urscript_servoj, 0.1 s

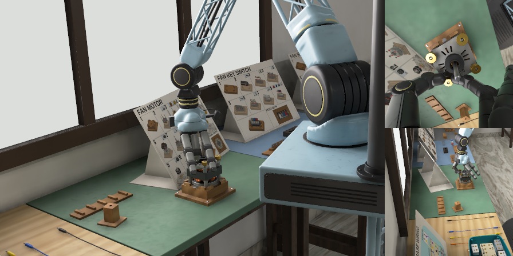R joints 47 39 24 119 -33 28 -129, 561 -250 918, 0 0 -100, -66 75 0, 10, tips 0 -19 158, 30 125 157, 0 14 161, -30 124 157. Torso joints 580. Base. Camera -184 1257 1524, 42 -86 -29, -90 -42 -6
servoj([0.8137, 0.6809, 0.4251, 2.0816, -0.5719, 0.4928, -2.2494])
rq_move(239)
set_thumb([0.000, -0.019, 0.158])
set_index([0.030, 0.125, 0.157])
set_middle([0.000, 0.014, 0.161])
set_ring([-0.030, 0.124, 0.157])
set_torso([0.580])
set_base([0.000, 0.000, 0.0000])

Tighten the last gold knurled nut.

servoj([0.7942, 0.6862, 0.4196, 2.0745, -0.5749, 0.4929, -2.2350])
rq_move(254)
set_thumb([0.000, -0.008, 0.153])
set_index([0.030, 0.117, 0.163])
set_middle([0.000, -0.003, 0.151])
set_ring([-0.030, 0.117, 0.163])
set_base([0.000, 0.000, 0.0004])
